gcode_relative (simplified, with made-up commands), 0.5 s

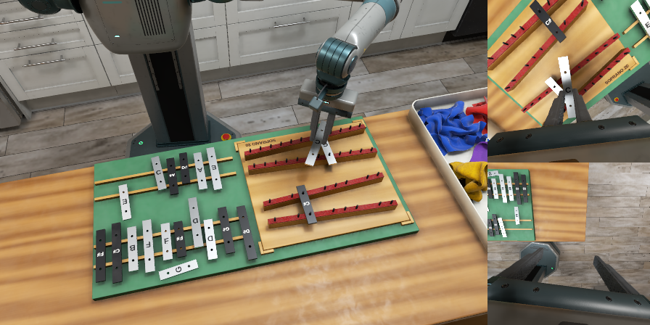R 480 -363 1141, 0 0 -100, 0 -100 0, 128. L 450 472 901, 2 -2 -100, -43 -90 1, 21. Base. Camera 1095 259 1727, -57 1 -82, 6 100 -3

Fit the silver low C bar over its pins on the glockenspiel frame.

T1 G91 G1 X0.0 Y0.4 Z0.1
T2 G91 G1 X-25.8 Y104.6 Z-4.6 A0.6 B0.9 C26.3 S0.0
